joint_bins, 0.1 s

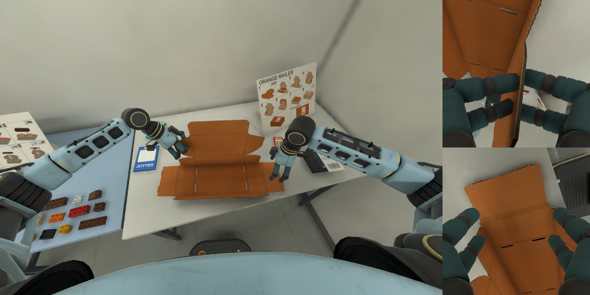R joints 46 64 -62 119 68 -88 -111, 398 -251 117, 0 0 -100, -95 30 0, 80, tips 19 -48 131, 19 48 131, -19 48 131, -19 -48 131. L joints 56 48 -65 96 93 -66 -129, 493 111 152, 3 -57 -82, 97 20 -11, 0, tips 19 11 109, 19 -4 101, -19 -9 109, -19 5 102. Torso joints 760. Base. Head -4 54. Camera 127 -5 651, 59 -4 -81, -7 -100 0

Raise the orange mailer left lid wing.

131 124 127 129 128 125 122 182 128 128 128 128 128 128 128 128 128 128 128 128 133 116 128 105 129 121 118 1 128 129 128 128 126 132 128 125 131 128 130 129 128 128 128 128 128 128
